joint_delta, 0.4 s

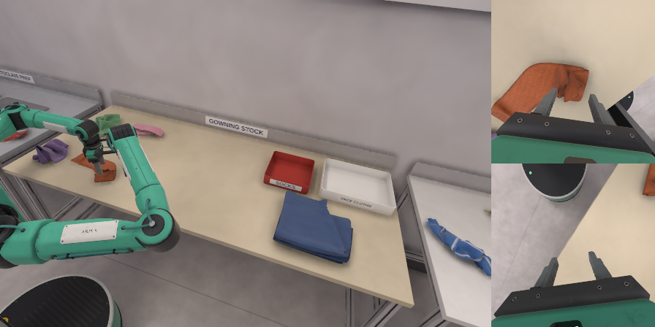R joints 99 59 -78 121 -76 104 -80, 469 -270 198, 1 1 -100, 59 81 1, 61. L joints 89 28 -87 106 -91 93 34, 532 59 72, 1 1 -100, -71 -70 -1, 64. Torso joints 530. Base. Camera 12 -966 901, 70 35 -62, 49 -87 7

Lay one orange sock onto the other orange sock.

L487492487495475488503522 B500500500
